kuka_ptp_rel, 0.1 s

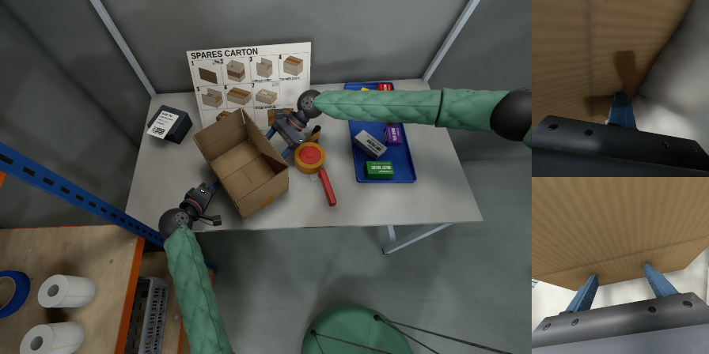R joints 49 33 -72 73 109 -52 103, 832 -68 77, -3 76 -64, 100 4 0, 80. L joints 13 15 -11 86 63 -58 14, 827 151 66, 48 -70 -52, -3 58 -81, 0. Torso joints 915. Base. Camera 414 157 845, 40 -19 -90, -52 -85 -6

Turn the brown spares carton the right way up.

R: PTP_REL {A1 -0.03, A2 0.24, A3 0.11, A4 0.13, A5 0.07, A6 -0.14, A7 -0.08}
R: GRIP(79.8)
L: PTP_REL {A1 0.01, A2 0.16, A3 0.11, A4 0.03, A5 0.18, A6 -0.11, A7 -0.06}
